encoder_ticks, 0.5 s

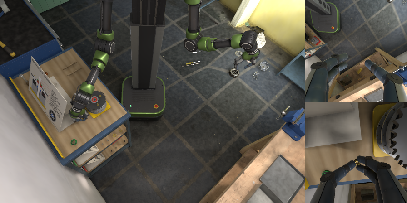R joints 18 14 69 -26 -53 -136, 566 -419 932, -1 2 -100, -61 79 2, 1, tips 0 -9 145, 12 10 146, -12 7 146. L joints 53 8 125 -22 -97 -155, 308 584 1199, 0 0 -100, 4 100 0, 40, tips 0 29 145, 12 -28 147, -12 -28 146. Torso joints 845. Base. Camera 1049 -57 2176, -44 7 -89, 2 100 7
2257,2211,2837,1754,1450,502,1,0,-9,145,12,10,146,-12,7,146,2648,2137,3466,1802,941,289,40,0,29,145,12,-28,147,-12,-28,146,845,0,0,2048

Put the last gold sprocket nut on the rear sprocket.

2251,2076,3145,1722,1162,628,0,0,-1,141,12,3,143,-12,1,144,2648,2137,3465,1801,941,289,40,0,29,145,12,-28,147,-12,-28,146,845,0,0,2048
